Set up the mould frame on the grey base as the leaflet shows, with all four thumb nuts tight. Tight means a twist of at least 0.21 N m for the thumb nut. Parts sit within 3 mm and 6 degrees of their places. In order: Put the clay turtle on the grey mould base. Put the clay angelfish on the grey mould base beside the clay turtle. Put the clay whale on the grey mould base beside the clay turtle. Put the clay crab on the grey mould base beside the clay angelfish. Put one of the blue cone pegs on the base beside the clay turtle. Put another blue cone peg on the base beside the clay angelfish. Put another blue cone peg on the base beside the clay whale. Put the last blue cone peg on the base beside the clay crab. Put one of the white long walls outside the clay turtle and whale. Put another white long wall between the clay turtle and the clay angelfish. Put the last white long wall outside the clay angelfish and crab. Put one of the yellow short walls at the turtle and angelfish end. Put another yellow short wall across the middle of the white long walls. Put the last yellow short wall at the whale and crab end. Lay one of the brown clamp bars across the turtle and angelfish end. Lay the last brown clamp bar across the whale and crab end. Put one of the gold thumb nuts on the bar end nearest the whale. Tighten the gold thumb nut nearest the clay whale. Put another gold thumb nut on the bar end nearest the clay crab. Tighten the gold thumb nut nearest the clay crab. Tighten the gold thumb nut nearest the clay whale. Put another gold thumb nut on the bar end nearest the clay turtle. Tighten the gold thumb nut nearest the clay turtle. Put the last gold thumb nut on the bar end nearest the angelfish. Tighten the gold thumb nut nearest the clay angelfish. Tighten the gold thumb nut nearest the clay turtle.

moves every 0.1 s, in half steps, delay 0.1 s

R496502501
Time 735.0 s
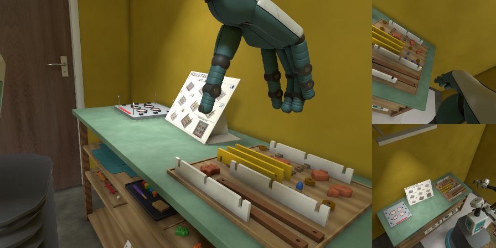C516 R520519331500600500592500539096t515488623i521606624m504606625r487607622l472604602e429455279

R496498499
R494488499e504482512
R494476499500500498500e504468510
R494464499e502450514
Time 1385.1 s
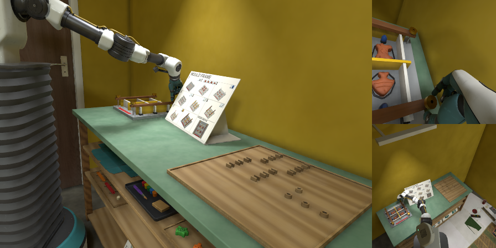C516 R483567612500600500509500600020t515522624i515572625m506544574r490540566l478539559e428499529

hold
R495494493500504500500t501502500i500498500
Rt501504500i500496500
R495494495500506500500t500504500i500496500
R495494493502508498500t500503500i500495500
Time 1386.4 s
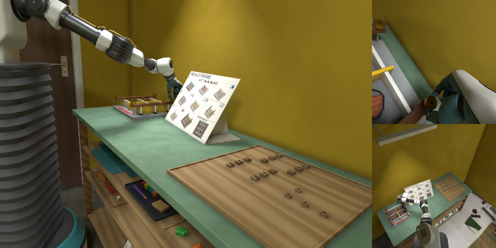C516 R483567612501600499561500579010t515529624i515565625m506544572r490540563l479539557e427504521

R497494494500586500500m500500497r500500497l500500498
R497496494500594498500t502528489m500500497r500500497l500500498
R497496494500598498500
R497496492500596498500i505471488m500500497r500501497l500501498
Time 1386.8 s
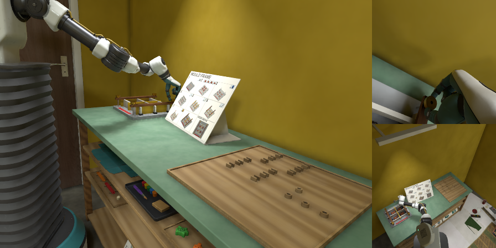C516 R483567612500600499595500531010t516529624i515564625m507544568r490540560l479539554e417515533

R497496492500584498500
R497496492500572498500m500500497
R495494493500562500500t505529489m500500497r499501499l500501499
R492494491500540500500
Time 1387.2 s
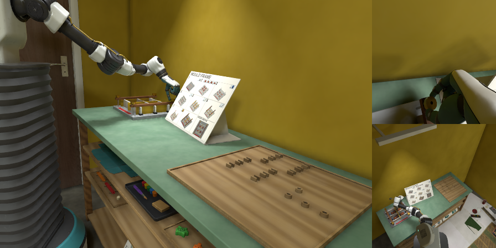C516 R483567612500600499596500471010t511529624i519563625m507544564r490541557l479540552e408513553

Rt509529489i502473488m500501499r500501499l500501499
hold
hold
Rt505530488r499502499
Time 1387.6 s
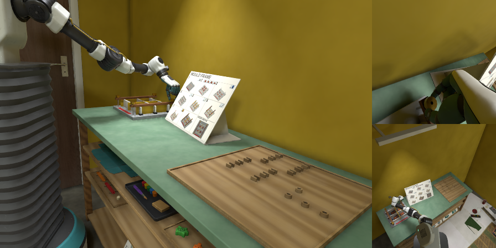C516 R483567612500600499593500464011t516528624i515564625m507545563r490542556l478541551e407512556

hold
Rt502523492i504479492r500501500
R494494491500496500500t501508498i501492498r501499500
R496496490500490500500t500499500i500501500
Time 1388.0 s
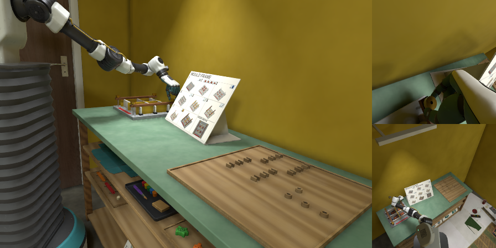C516 R483567612500600499594500465011t517528624i515565625m507545563r490543556l478541551e407512556

R496496490500480500500t500496500i500502500r500499500
R498496490502466500500t500495500i500504500
R498496490502438500500t499494500i500505500m500498503r500499502l500499504
R498494490502416500500t499497500m500500506r500499506l500499503
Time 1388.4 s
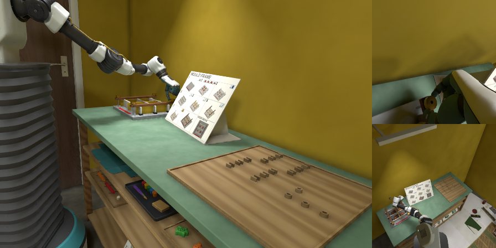C516 R483568612500600499599500490019t516523624i515569625m507544564r490541557l478541552e411516545

R499494492500400500500m500500507l501498506
R499494492500394500500m500500506l500500503
R499494492502398500500m500499505r500500502l500500503
R497492492502410500500r500500502l500500502
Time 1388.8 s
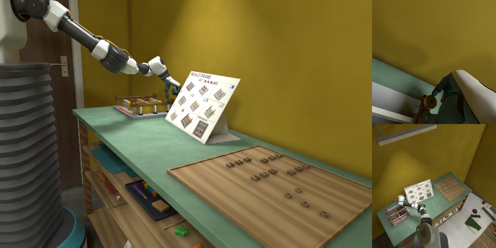C516 R483568611500600498583501555021t516522624i515572625m507544572r490541562l478540557e423509524

R499492492502418500500l501499503
R499492492502428500500t499501500r500500502l501500501
R499492492502436502500m499500501r500500502l500500501
R499494492502442502500
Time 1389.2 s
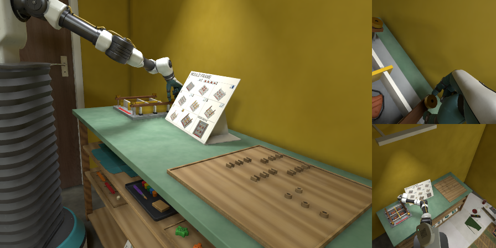C516 R483568611501600499545501589020t515522624i515572625m506543574r490541565l479539559e428501521

R497492492502452500500
R495494493502472500500
hold
hold
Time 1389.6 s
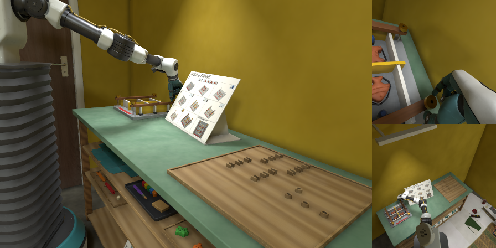C516 R483567612500600500524500597019t515523624i515572625m506543574r490541566l478539560e429499525

hold
Rt500504500i500495500
R495494493500504500500
R493494493500506500500i500495500
R493494493500508498500t500503501i500499500
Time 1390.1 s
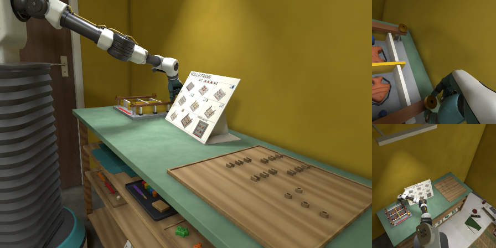C516 R483567612500600499526501597014t515526624i515568626m506543574r490541566l478539560e429500524

R495494493500514498500
R497496492500526498500t500504500
R497496492502542500500t500506500
R497496492502556500500t501507498i501493498
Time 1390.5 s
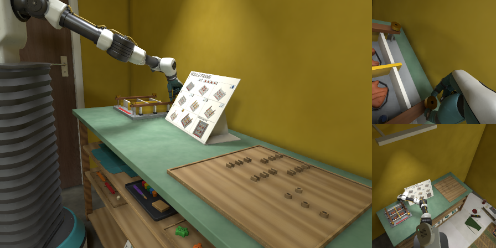C516 R483567612500600499542501591012t514529625i515569626m506543574r490541566l478539560e428501522

R497494492502564498500t502518494i502482495m500500498r500500498l501500498
R497496494500574498500t504528489i504472490m501500497r500500497
R497496494500588500500t504530488i504470488m501500497l501500497
R497496494502600500500m500500497r499500497
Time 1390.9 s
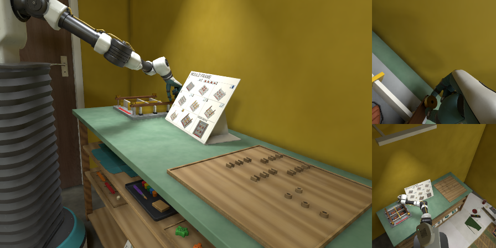C516 R483568612500600499585501553008t513531624i522565625m507543571r491541563l479539557e424508524

R497496496502606498500t505530487m500500497r499500497l500500498
R495496497500604498500t508530487i496473488m500500497r500500497l500500498
R495494495498590500500t513530487m500500497r500501497l500500498
R495494493498574500500t516529488m500500497l501501498
